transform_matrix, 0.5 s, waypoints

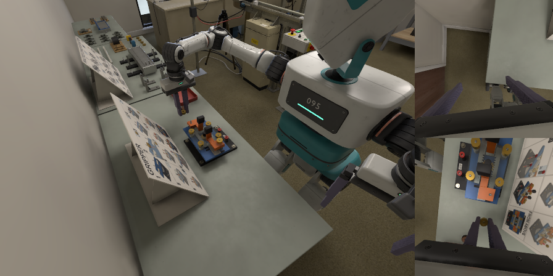R 445 -383 104, 0 0 -100, 100 3 0, 22. L 346 293 207, 0 0 -100, 23 -97 0, 128. Base. Camera 684 266 651, -32 -60 -73, -85 52 -5
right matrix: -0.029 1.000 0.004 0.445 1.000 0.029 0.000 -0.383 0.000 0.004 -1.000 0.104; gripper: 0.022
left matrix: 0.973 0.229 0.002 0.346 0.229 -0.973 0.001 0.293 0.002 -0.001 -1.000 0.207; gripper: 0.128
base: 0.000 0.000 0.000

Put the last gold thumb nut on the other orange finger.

right matrix: -0.866 0.500 0.004 0.444 0.500 0.866 0.002 -0.347 -0.003 0.004 -1.000 0.154; gripper: 0.000
left matrix: 0.973 0.229 0.002 0.346 0.229 -0.973 0.001 0.293 0.003 0.000 -1.000 0.207
